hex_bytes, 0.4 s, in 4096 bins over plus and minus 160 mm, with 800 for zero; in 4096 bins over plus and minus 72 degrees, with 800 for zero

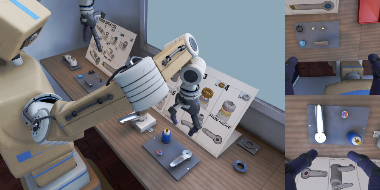R 148 534 497, 0 100 0, -64 0 77, 55, tips 0 -36 146, 0 36 146. L -247 407 929, 0 100 0, 64 0 -77, 126, tips 0 75 146, 0 -74 147. Base. Camera 677, 0 62 79, 100 0 0

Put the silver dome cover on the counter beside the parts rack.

81BB0F72D800800800905800800800800800800800800800800800800000800800800800800800800800800
